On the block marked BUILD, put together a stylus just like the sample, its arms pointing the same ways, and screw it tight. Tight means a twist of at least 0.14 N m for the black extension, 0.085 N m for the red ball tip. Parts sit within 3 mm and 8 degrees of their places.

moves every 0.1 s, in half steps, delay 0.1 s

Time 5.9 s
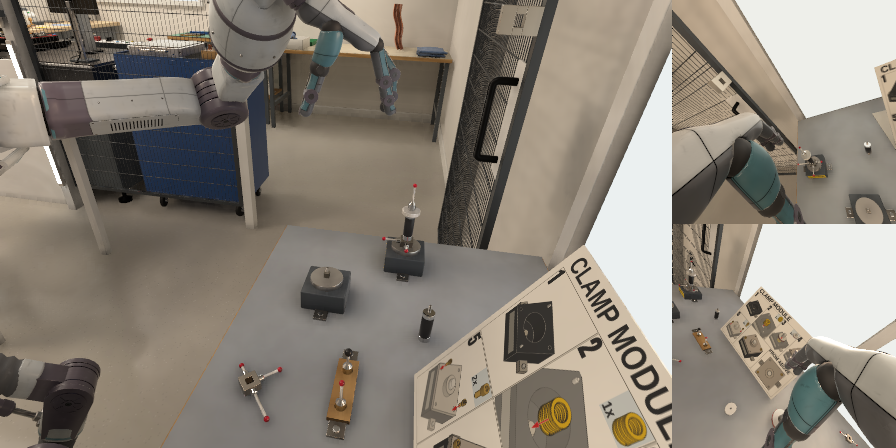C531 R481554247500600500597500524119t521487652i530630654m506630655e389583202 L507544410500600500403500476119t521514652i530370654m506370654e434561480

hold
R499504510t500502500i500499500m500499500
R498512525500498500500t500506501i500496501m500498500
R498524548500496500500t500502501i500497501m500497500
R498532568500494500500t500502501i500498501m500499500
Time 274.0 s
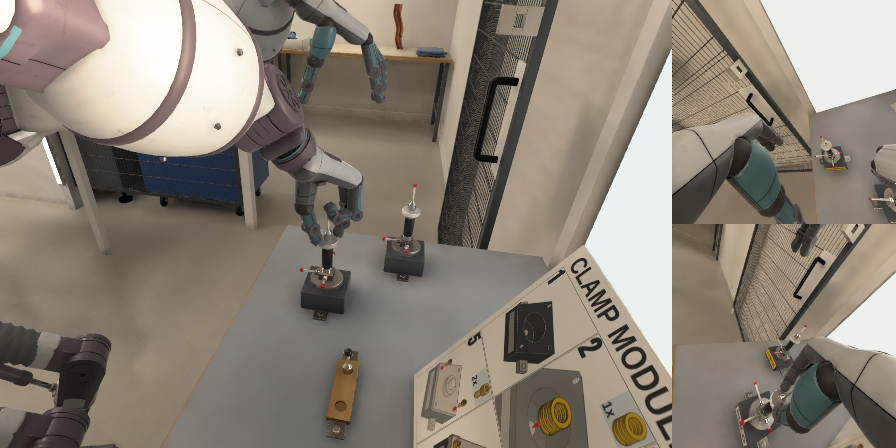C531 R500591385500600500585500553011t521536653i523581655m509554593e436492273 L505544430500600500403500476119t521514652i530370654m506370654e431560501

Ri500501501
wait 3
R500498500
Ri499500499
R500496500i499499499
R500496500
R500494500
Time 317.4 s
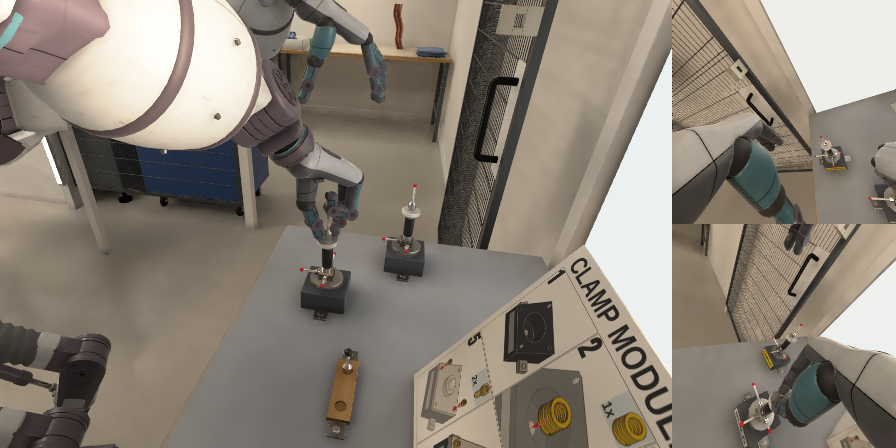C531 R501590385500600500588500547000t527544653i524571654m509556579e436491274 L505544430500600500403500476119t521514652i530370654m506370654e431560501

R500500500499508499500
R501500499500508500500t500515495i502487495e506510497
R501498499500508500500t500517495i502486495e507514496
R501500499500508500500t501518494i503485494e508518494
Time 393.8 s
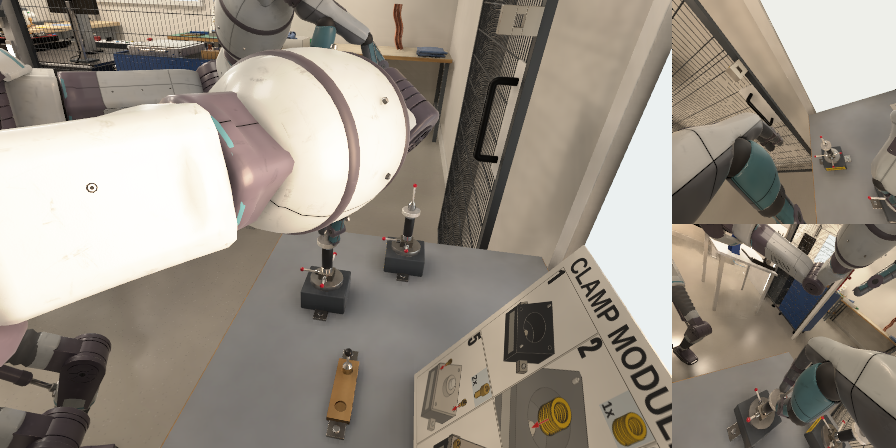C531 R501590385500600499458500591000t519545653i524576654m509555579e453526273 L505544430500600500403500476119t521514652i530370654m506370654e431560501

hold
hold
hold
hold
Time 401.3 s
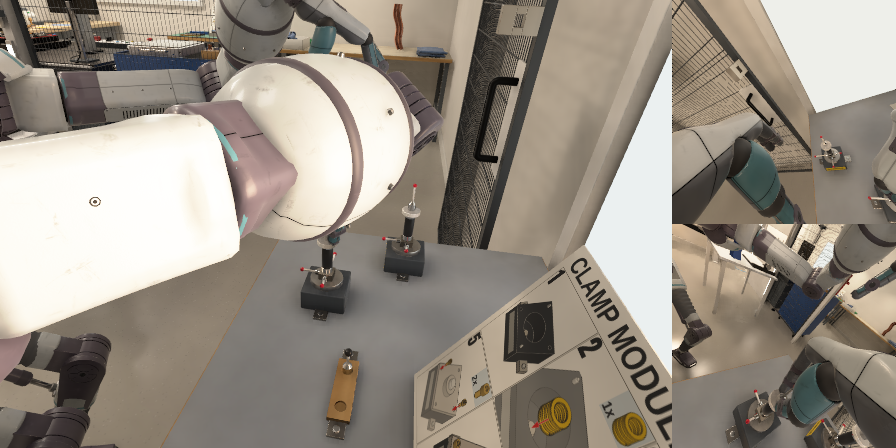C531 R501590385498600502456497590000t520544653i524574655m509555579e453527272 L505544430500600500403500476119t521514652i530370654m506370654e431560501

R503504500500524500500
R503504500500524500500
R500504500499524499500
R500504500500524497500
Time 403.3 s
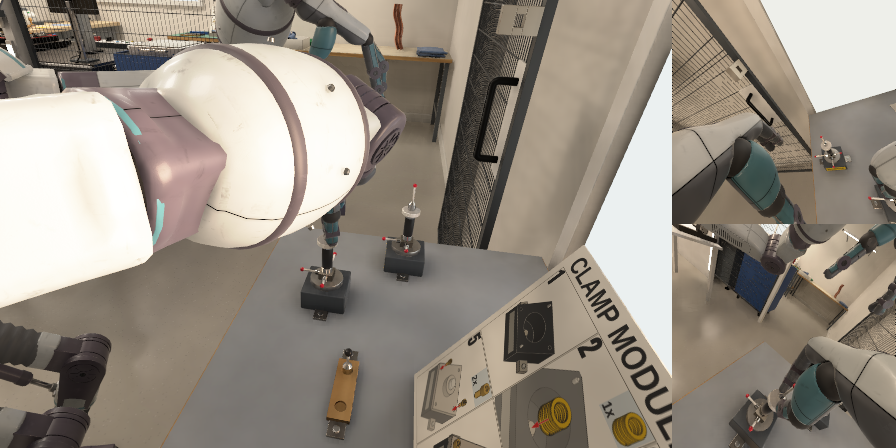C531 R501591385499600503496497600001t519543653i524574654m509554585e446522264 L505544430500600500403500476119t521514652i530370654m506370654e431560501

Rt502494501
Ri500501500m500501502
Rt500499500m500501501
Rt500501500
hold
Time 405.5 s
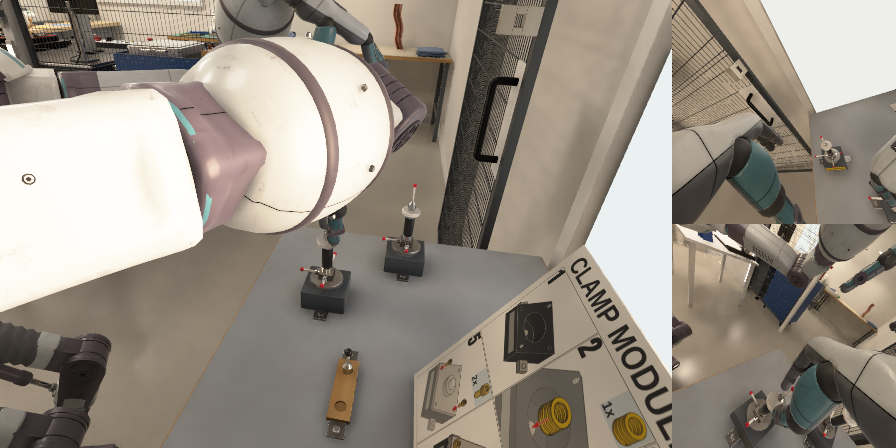C531 R501589385500600501468499595015t521533653i523583655m509554593e450524270 L505544430500600500403500476119t521514652i530370654m506370654e431560501

R500502503499464501500t500503499i500497499
R501504501500464500500t500508498i501492498m500500498
R500506500500470500500t500503500i500497500m499500500
R500504500499478501500t500504499i500496499
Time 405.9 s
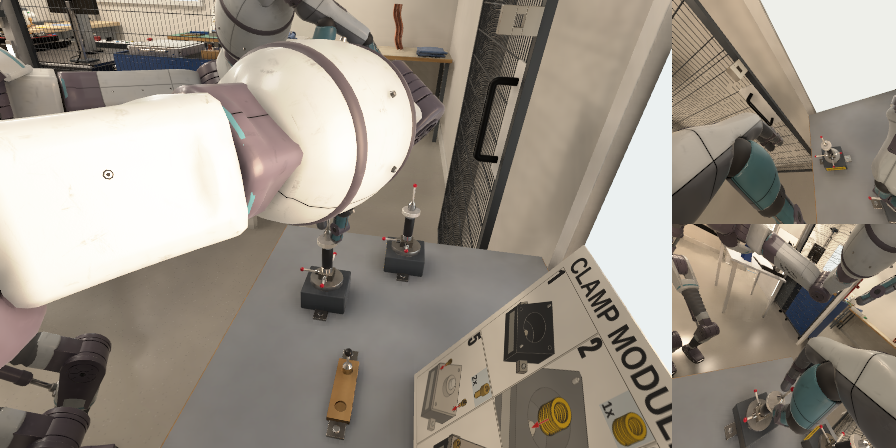C531 R501589386500600501445499584009t521537652i523579654m509554592e455526276 L505544430500600500403500476119t521514652i530370654m506370654e431560501

Rt501512497i502488497m500500497
Rt500499501i500501501m500500501
R500500500499500499500t500502500i500498500m500500499
Rt501504499i501496499m500500496
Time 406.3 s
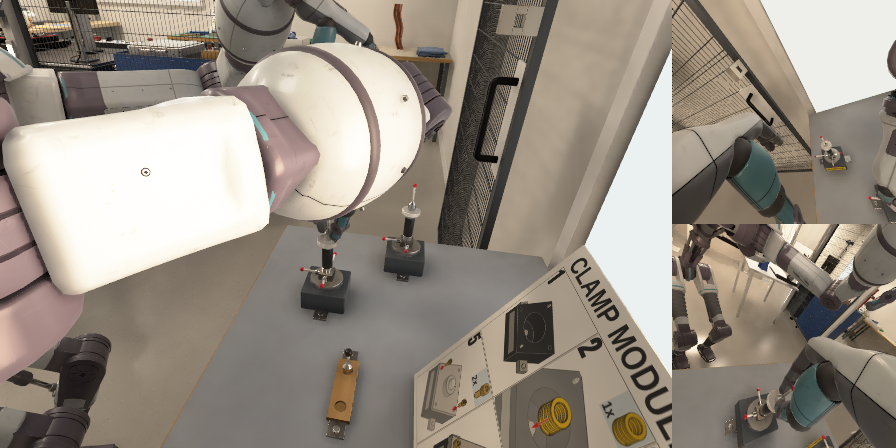C531 R501589386499600500437499578001t522543652i524573653m508554590e456527278 L505544430500600500403500476119t521514652i530370654m506370654e431560501

Rt500497501i499504501m500500501
Rt500495501
Rt500494501i499506501m500500503
Rt500497500i500502500m500500501
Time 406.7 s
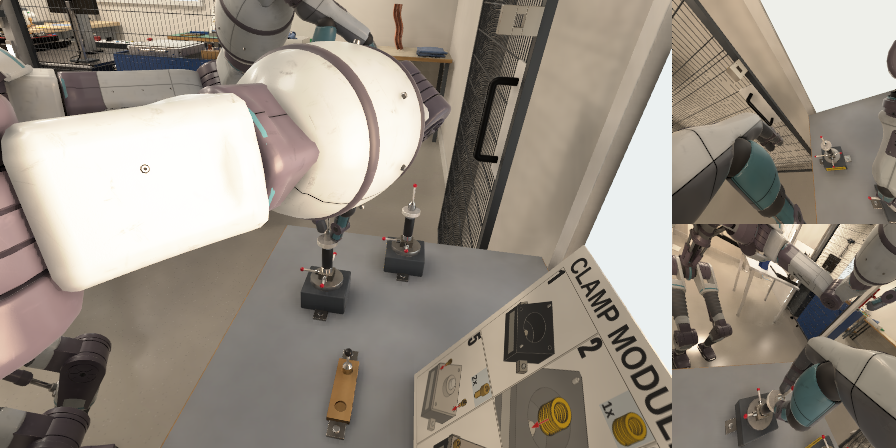C531 R501589386500600500437500578005t521540653i524577655m508554591e456527278 L505544430500600500403500476119t521514652i530370654m506370654e431560501

Rt500499500m500500501
Rt500504500i500496500
hold
Rt500504500i500495500
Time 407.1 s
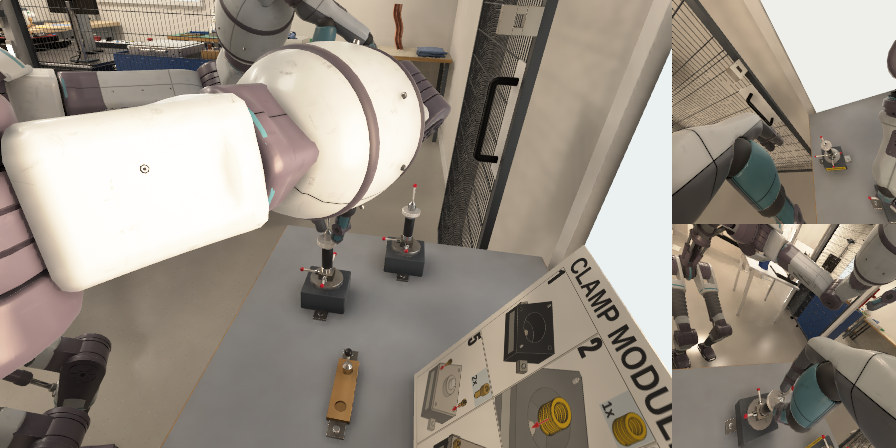C531 R501589386500600500437500578007t521539653i523577655m508554593e456527278 L505544430500600500403500476119t521514652i530370654m506370654e431560501

Rt500504500i501495500
Ri501495500
Rt500504500i500499500
Rt500503499i500495498m500500499
Rt501508497i502490496m500500496
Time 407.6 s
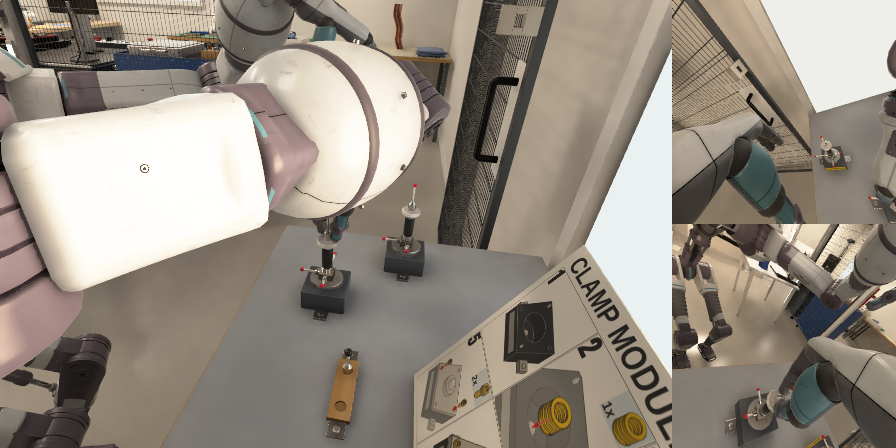C531 R501589386500600500437500578001t521542653i524573655m508554593e456527278 L505544430500600500403500476119t521514652i530370654m506370654e431560501

Rt501513496i502485495
Rm500500496
Rm500500496
Rt502512496m500500496
Rm500500496
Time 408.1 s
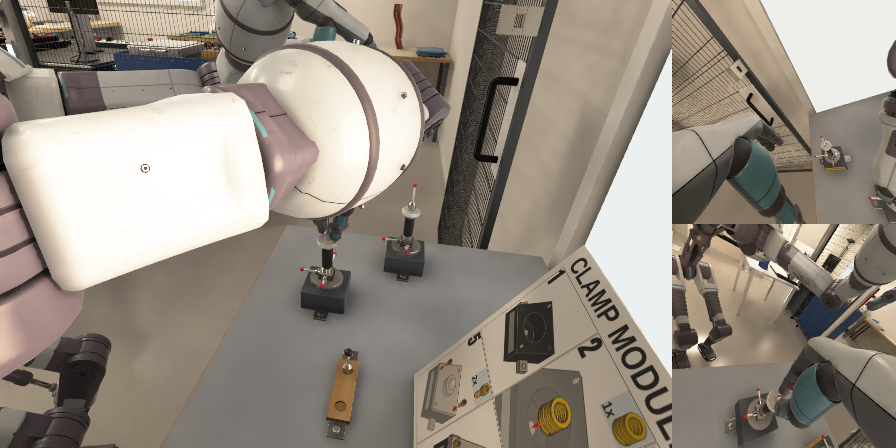C531 R501589386500600500437500578000t521544653i524572655m508554588e456527278 L505544430500600500403500476119t521514652i530370654m506370654e431560501

Rm500500496
hold
Rm500500496
hold
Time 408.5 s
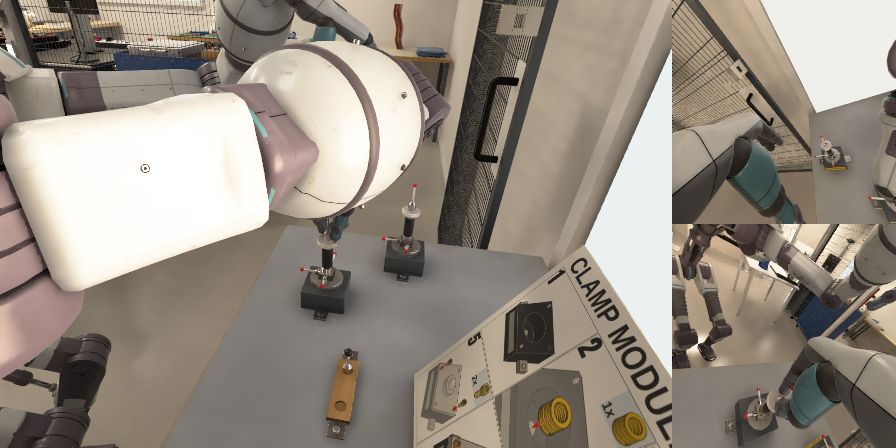C531 R501589386500600500437500578000t521544652i524572655m509554583e456527278 L505544430500600500403500476119t521514652i530370654m506370654e431560501

hold
Rm500501498
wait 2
Rt501507498i501493498m500499502
Rt500496500i501504500m500499504
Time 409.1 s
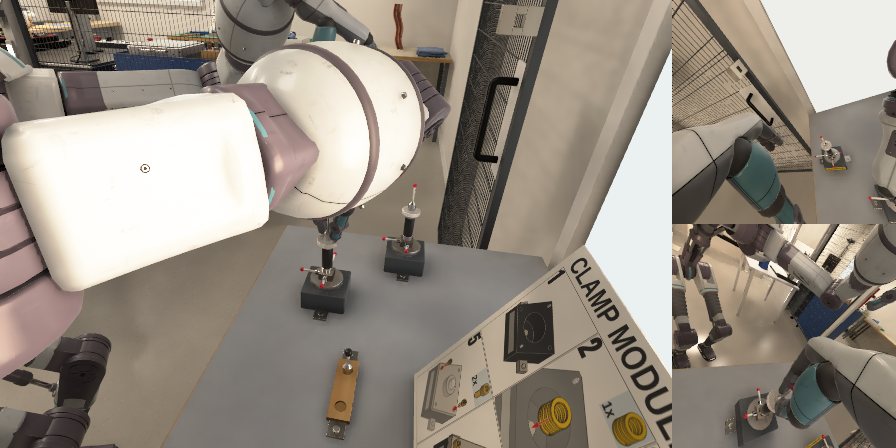C531 R501589386500600500437500578000t521544652i524572655m509556579e456527278 L505544430500600500403500476119t521514652i530370654m506370654e431560501

Rt498496500i502504500m500499504
Rt494498500i506502500m500500504
Rt489502500i509498500
Rt488506500i510494500m500500503
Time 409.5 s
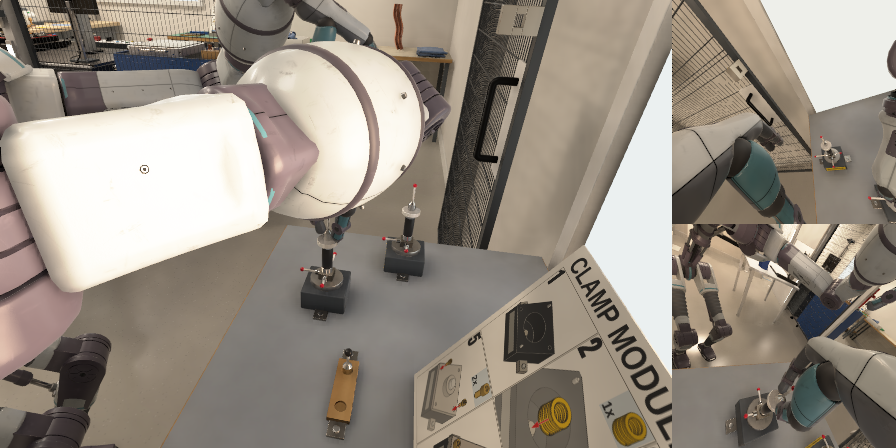C531 R501589385500600500437500578004t517541653i528575655m509554584e456527278 L505544430500600500403500476119t521514652i530370654m506370654e431560501

Rt492508500i507493500
Rt501509500i501492499
Rt509512499i496488497m500500501
Rt513513498i494486496
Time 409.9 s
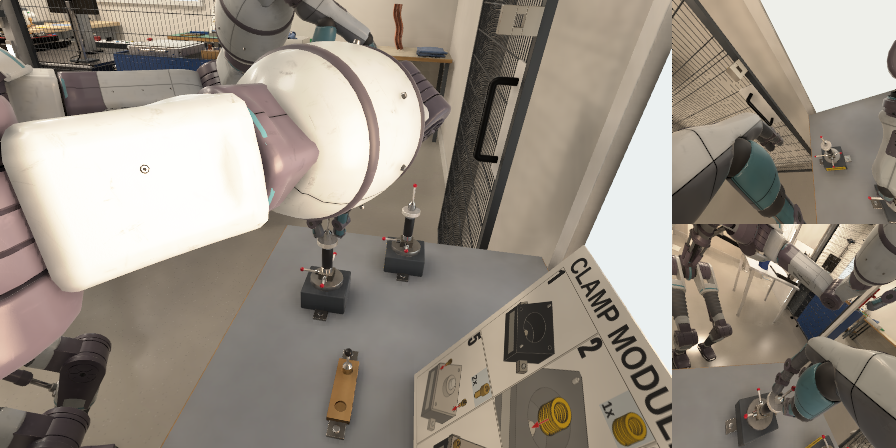C531 R501589386500600500437500578000t509550653i536567655m509554586e456527278 L505544430500600500403500476119t521514652i530370654m506370654e431560501

Rt512507499i495491497m500500501
hold
Rt512507498i496491496
Rt513508497i496490495m500500501
Rt514509496i496489495
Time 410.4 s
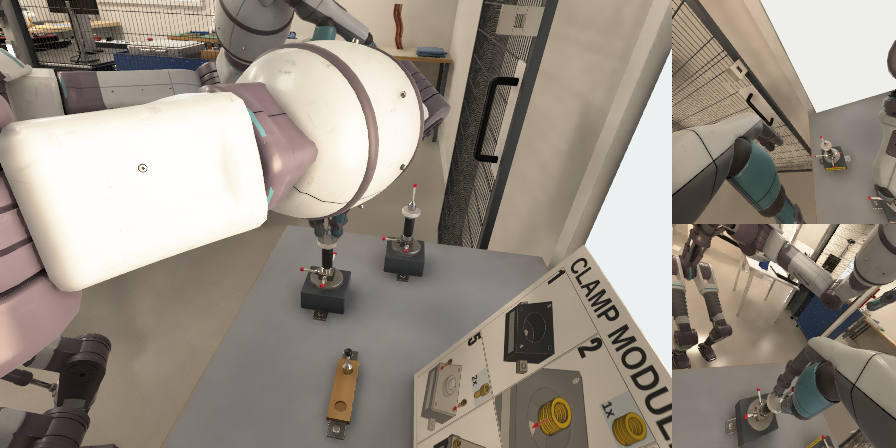C531 R501589386500600500437500578000t512550653i533568655m509554587e456527278 L505544430500600500403500476119t521514652i530370654m506370654e431560501

Rt514510496i496488495
Rt513511496i496487495
R500502497t513511496
hold
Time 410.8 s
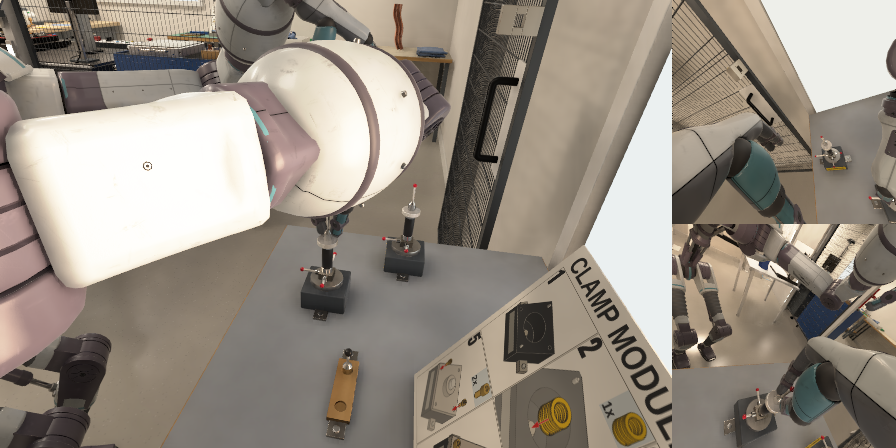C531 R501589386500600500437500578000t515549652i528570655m508554588e457527279 L505544431500600500403500476119t521514652i530370654m506370654e431560501

Rt506494501i499503500
Rt505490501i499506500
Ri499506500
Rt500495501i503504500
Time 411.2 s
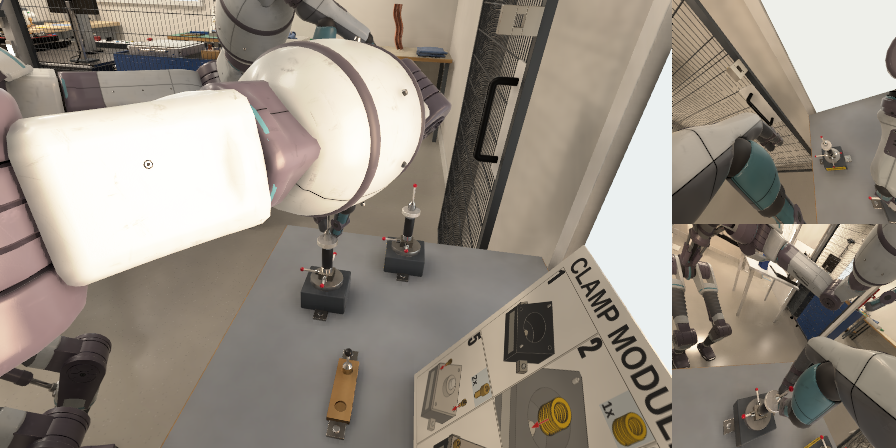C531 R501589386500600500437500578000t517547651i524571655m509554588e457527279 L505544431500600500403500476119t521514652i530370654m506370654e431560501

Rt491501501i508499500
Rt487505500i512495500
Rt489508500i511493500
Rt496508499i504492499
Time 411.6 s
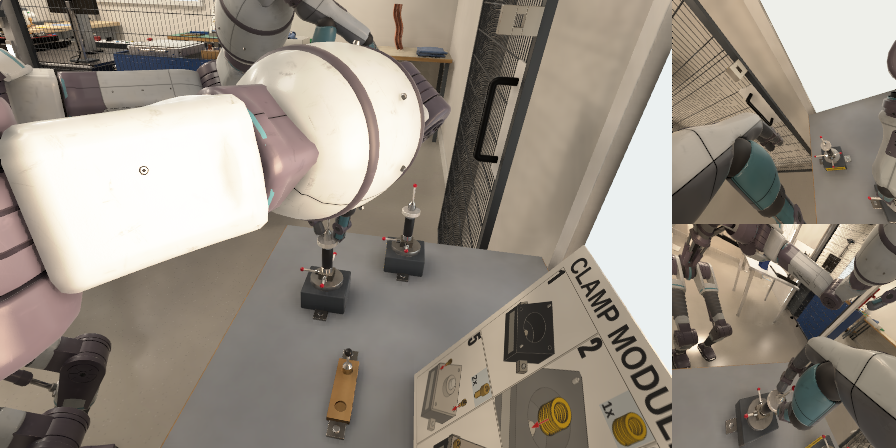C531 R501589386500600500437500578002t513542653i532574655m509554588e456527278 L505544430500600500403500476119t521514652i530370654m506370654e431560501

Rt505511499i497489498
Rt512513498i494486496
Rt513507499i495490497
Ri495491496
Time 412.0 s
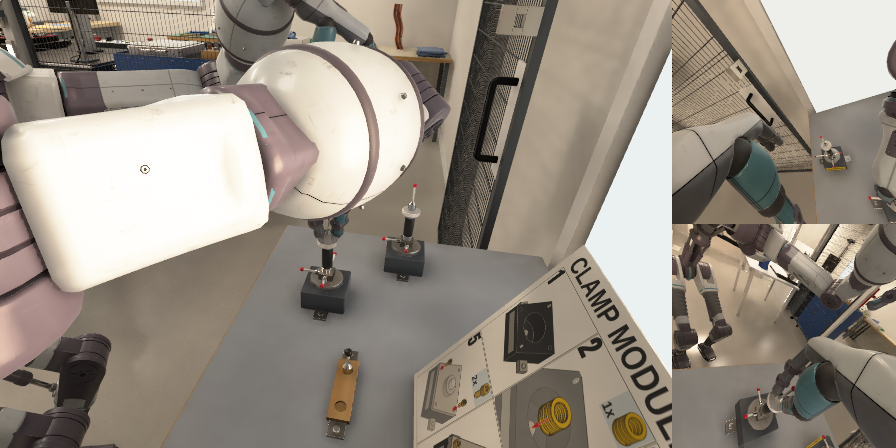C531 R501589386500600500437500578000t511551652i535566655m509554588e456527278 L505544430500600500403500476119t521514652i530370654m506370654e431560501

Rt512507498
Rt513508498
Rt513509497i496490495
Rt514510497i496489495
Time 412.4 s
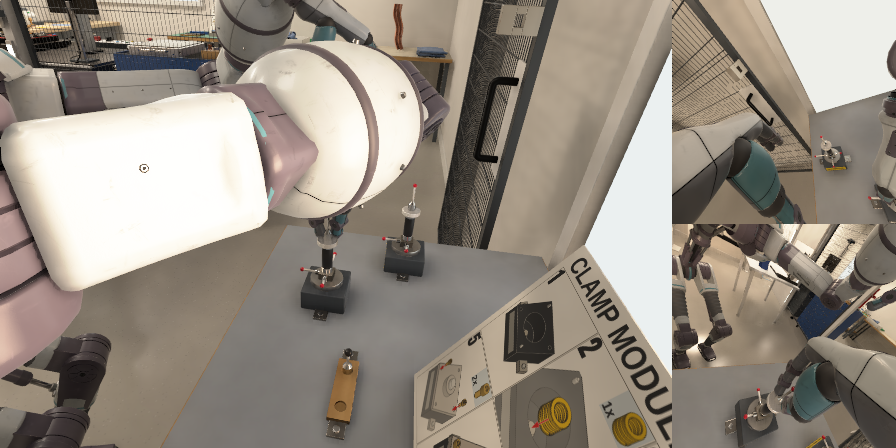C531 R501589386500600500437500578000t512549652i532568655m509554588e456527278 L505544430500600500403500476119t521514652i530370654m506370654e431560501

Rt514510496i496488495
Ri498487495
Rt513511496
Rt507495501i498502500
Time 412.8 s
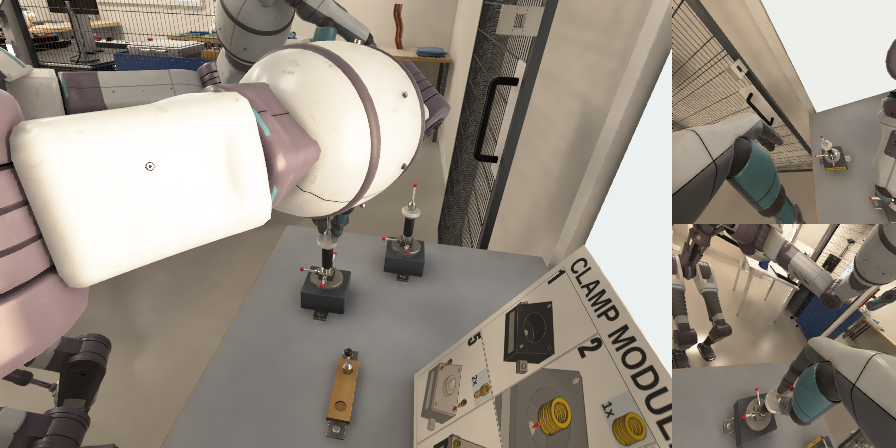C531 R501589386500600500437500578000t515549651i526570655m509554588e457527279 L505544431500600500403500476119t521514652i530370654m506370654e431560501

Rt507492501i499505500
Rt506491501i499506500
Rt501495500i501504500
Rt493499500i506500500
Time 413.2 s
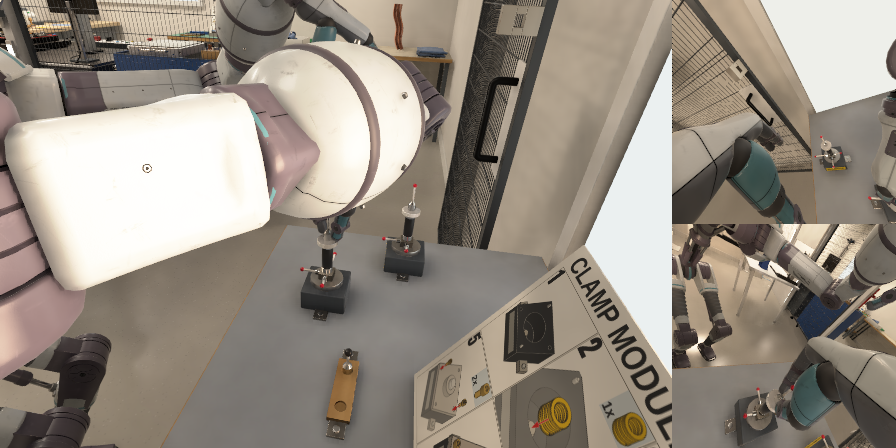C531 R501589386500600500437500578001t520542652i524574655m509554588e456527278 L505544430500600500403500476119t521514652i530370654m506370654e431560501

Rt488504500i511496500
Rt488508500i512493500
Rt493508500i506493500
Rt502510499i499491498
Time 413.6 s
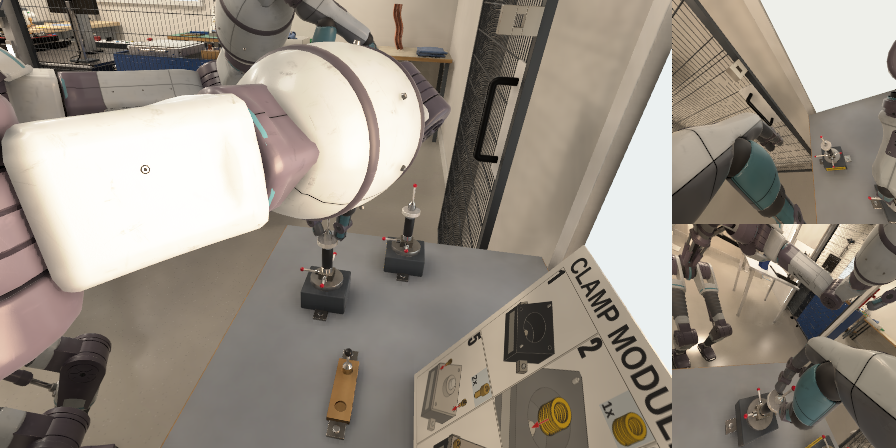C531 R501589386500600500437500578000t510543652i535572655m509554588e456527278 L505544430500600500403500476119t521514652i530370654m506370654e431560501

Rt510512498i495488496
Rt512513498i494486496
Rt512506499i495491497
Rt512506499
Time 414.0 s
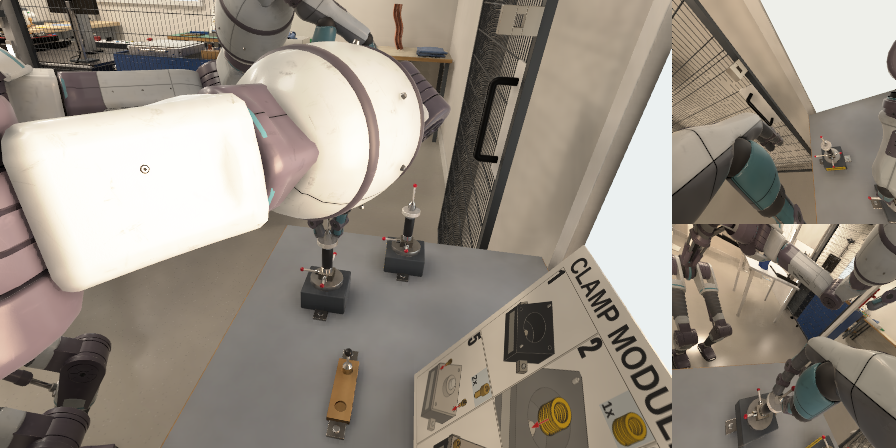C531 R501589386500600500437500578000t511551652i534567655m509554588e456527278 L505544430500600500403500476119t521514652i530370654m506370654e431560501

Rt513507498
Rt513509497i497490495
Rt513509497i496489495
Rt514510496i496488495
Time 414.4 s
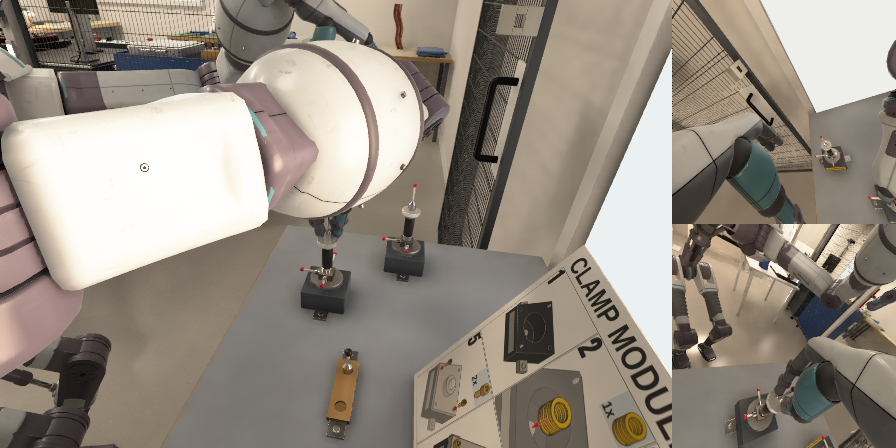C531 R501589386500600500437500578000t513549652i532569655m509554588e456527279 L505544430500600500403500476119t521514652i530370654m506370654e431560501

Ri496487495
Rt513511496
hold
Rt507494501i500504500
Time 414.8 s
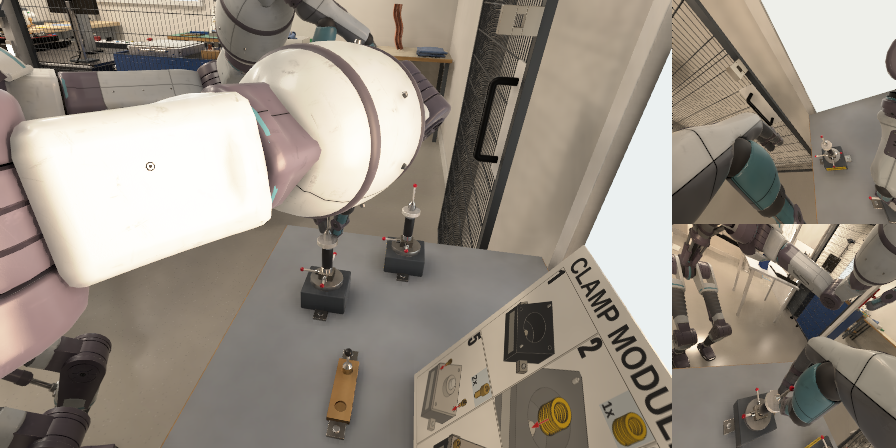C531 R501589387500600500437500578000t516549651i524570655m509554588e457527279 L505544431500600500403500476119t521514652i530370654m506370654e431560501

Rt506490501i499507500
Rt505491501i500506500
Rt498497500i504503500
Rt490502500i509498500
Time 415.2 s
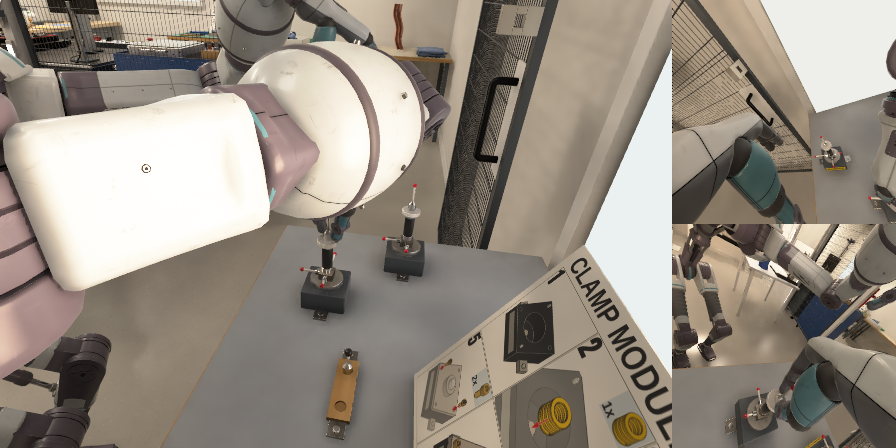C531 R501589385500600500437500578004t521541652i524575655m509554588e456527278 L505544430500600500403500476119t521514652i530370654m506370654e431560501

Rt487506500i512494500
Rt490508500i509492500
Rt498509500i502492499
Rt507511499i496489497
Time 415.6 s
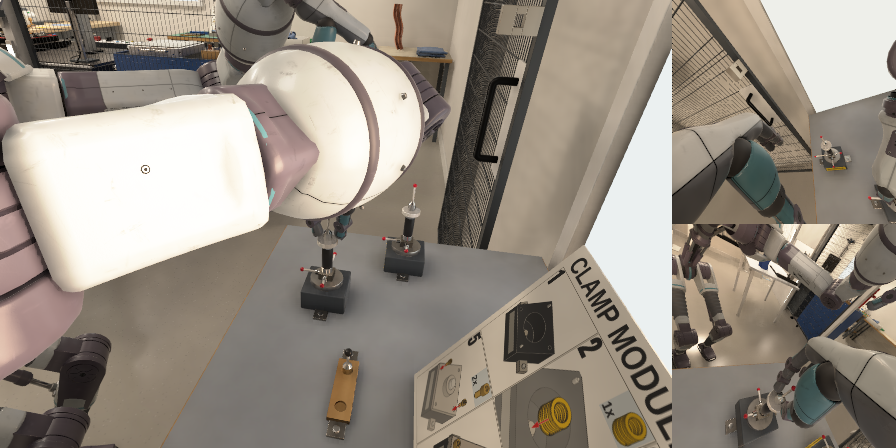C531 R501589386500600500437500578000t509545652i536571655m509554588e456527278 L505544430500600500403500476119t521514652i530370654m506370654e431560501

Rt512513498i494487496
Rt513507499i496491497
Ri496491497
Rt512507498i496491496
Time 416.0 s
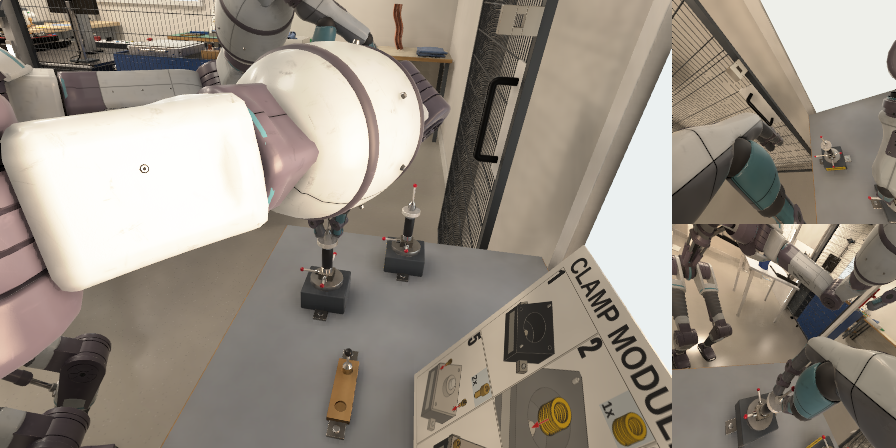C531 R501589386500600500437500578000t511550652i534567655m509554588e456527278 L505544430500600500403500476119t521514652i530370654m506370654e431560501

Rt512508498
Rt513509497i496489495
Rt514510496i496488495
Ri496488495
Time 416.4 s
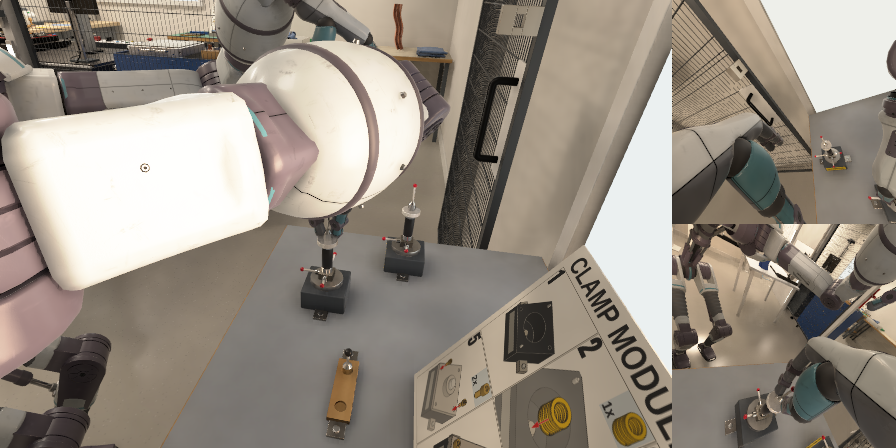C531 R501589386500600500437500578000t513549652i531569655m509554588e456527279 L505544430500600500403500476119t521514652i530370654m506370654e431560501

Rt514511496
hold
Rt507495501i498502500
Rt506492501i498505500
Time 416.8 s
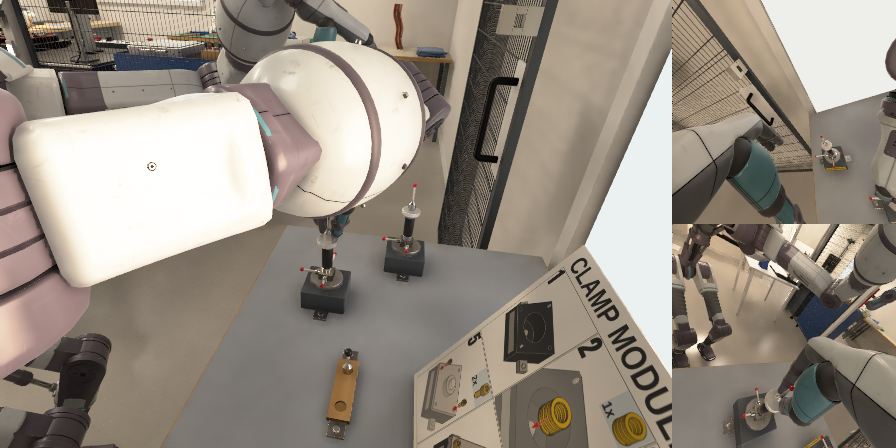C531 R501589387500600500437500578000t516549651i525570655m509554588e457527279 L505544431500600500403500476119t521514652i530370654m506370654e431560501

Rt506491501i499506500
Rt501495500i502504500
Rt493500500i508500500
Rt487505500i511496500
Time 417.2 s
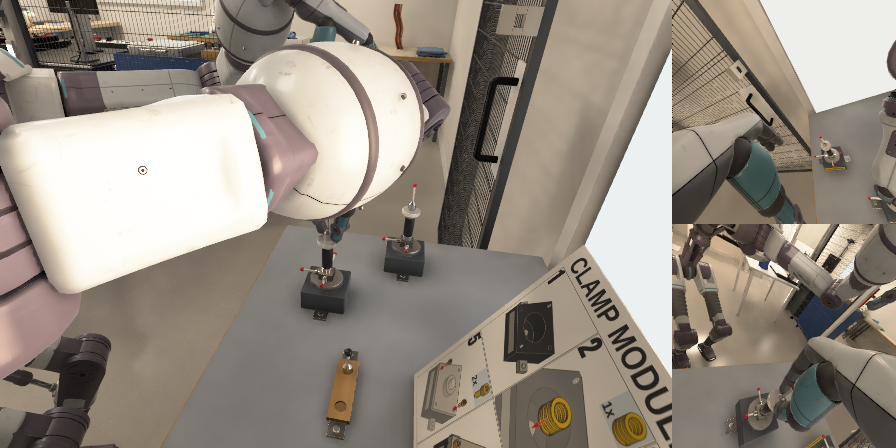C531 R501589385500600500437500578005t521540652i524576655m509554588e456527278 L505544430500600500403500476119t521514652i530370654m506370654e431560500

Rt488508500i511493500
Rt495508500i505492500
Rt504510499i498490498
Rt511513498i494487496
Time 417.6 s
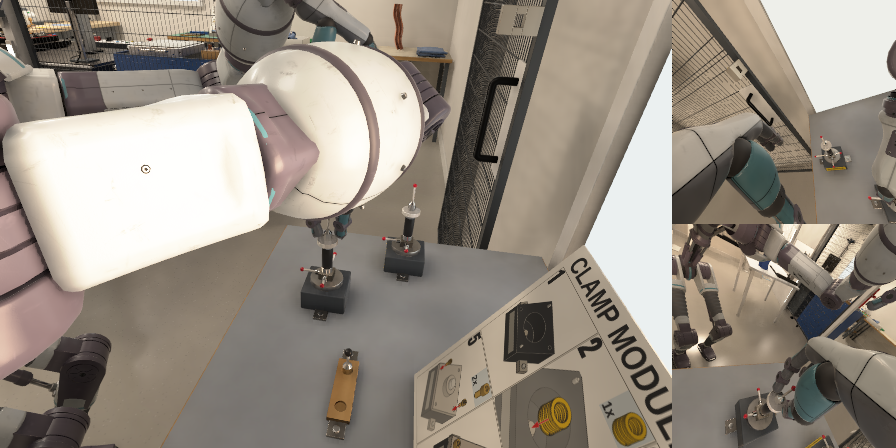C531 R501589386500600500437500578000t508546653i537570655m509554588e456527278 L505544430500600500403500476119t521514652i530370654m506370654e431560501

Rt511512498i494487495
Rt512507499i496491497
hold
Rt513507498i496490496
Rt513508497i496489495
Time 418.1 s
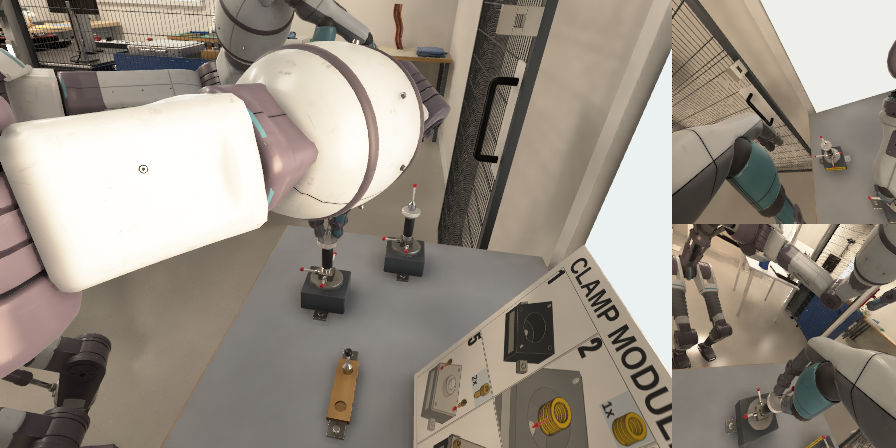C531 R501589386500600500437500578000t512550653i533568655m509554588e456527278 L505544430500600500403500476119t521514652i530370654m506370654e431560501

Rt513509496i495489494
Rt513510496
Rt513511496i497487495
Rt513512496
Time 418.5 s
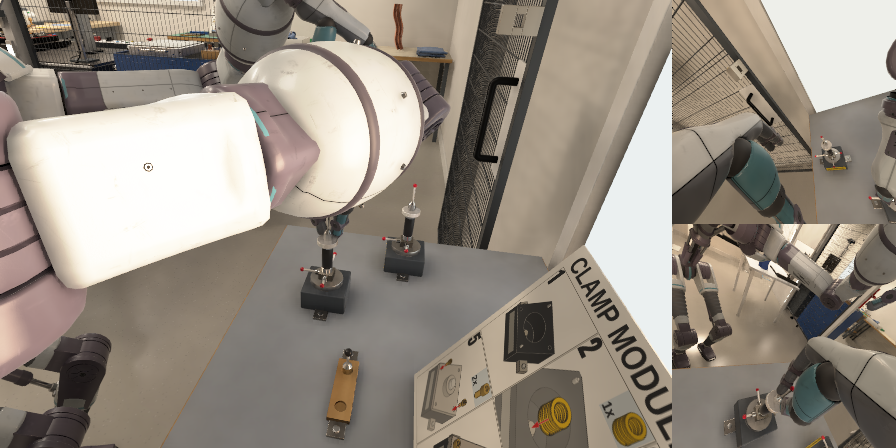C531 R501589386500600500437500578000t514548652i527570655m509554588e457527279 L505544431500600500403500476119t521514652i530370654m506370654e431560501

Ri501487496
Rt506493501i499504500
Rt506490501i499507500
Rt504491501i500506500
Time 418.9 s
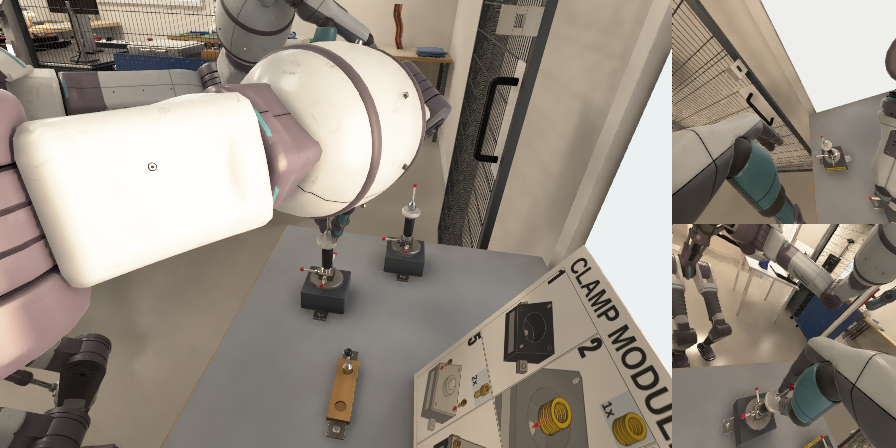C531 R501589386500600500437500578000t517548651i524571655m509554588e457527279 L505544431500600500403500476119t521514652i530370654m506370654e431560501

Rt497497500i505502500
Rt489503500i510497500
Rt487507500i512494500
Rt491508500i508493500
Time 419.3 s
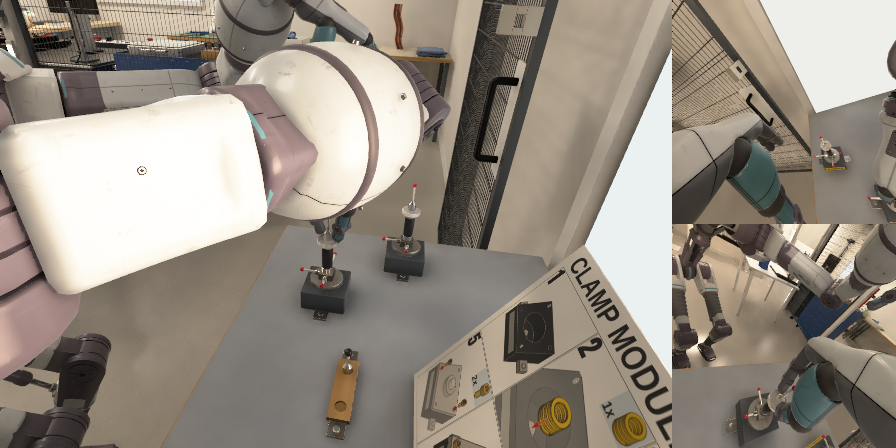C531 R501589385500600500437500578004t516540652i529575655m509554588e456527278 L505544430500600500403500476119t521514652i530370654m506370654e431560500

Rt500510500i501491499
Rt509512499i496488497
Rt513513498i494486496
Rt512506499i495491497
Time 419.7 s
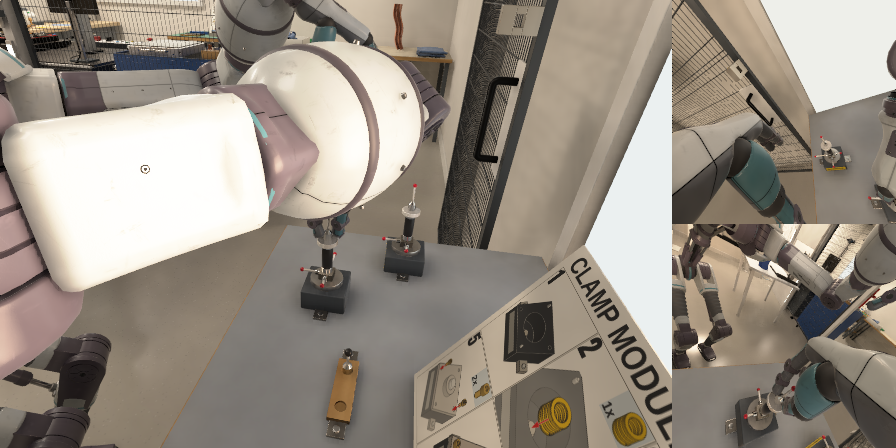C531 R501589386500600500437500578000t509549653i536567655m509554588e456527278 L505544430500600500403500476119t521514652i530370654m506370654e431560501

Rt512506499
Rt513507498i496491496
Rt513508497i496490495
Rt514509497i496489495
